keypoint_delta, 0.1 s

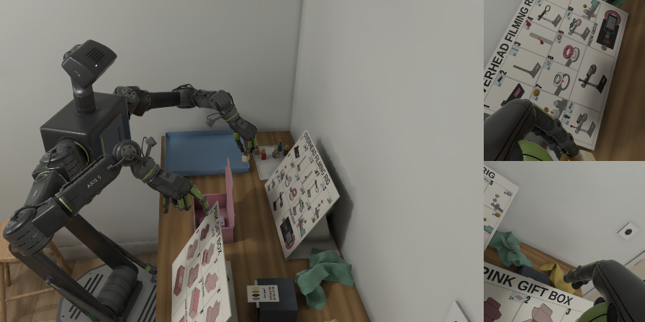R -132 810 964, 20 98 -4, 96 -21 -20, 96, tips 15 -12 123, 23 106 124, 6 106 125, -10 40 66, -21 39 60. L 40 967 1514, 10 98 15, -84 1 54, 7, tips 16 -33 124, 24 -53 125, 6 -56 126, -10 -43 56, -22 -41 51. Base. Camera 1142, 1 56 83, 100 -3 0

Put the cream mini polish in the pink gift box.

R500500500501500500501500500t500500500i499500500m499500500r500500500l500500500 L456495474509500495494500498t500489497i499503499m499508496r500501500l500500500 B500500500
